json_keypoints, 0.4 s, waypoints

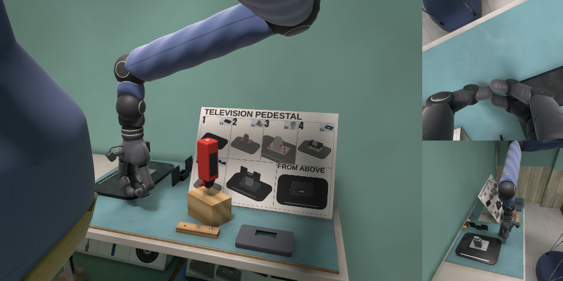R 680 -8 870, 1 2 -100, 61 79 2, 0, tips 0 -11 159, 15 5 159, -15 8 161. Base. Camera -116 -339 1290, 95 13 -29, 13 -99 -1
{"arm": {"points": [678.7, -10.6, 990.1, 674.1, -16.2, 869.9, 686.3, -0.3, 870.3], "thumb": [0.0, -11.2, 158.6], "index": [15.2, 4.6, 159.3], "middle": [-15.2, 8.5, 161.3]}, "base": [0.0, 0.0, 0.000]}

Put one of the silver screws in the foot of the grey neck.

{"arm": {"points": [778.6, 64.1, 996.9, 774.6, 58.8, 876.7, 786.4, 74.9, 877.2], "thumb": [0.0, -8.8, 157.3], "index": [15.2, 4.7, 159.3], "middle": [-15.2, 3.5, 158.4]}, "base": [0.1, 0.1, 0.000]}
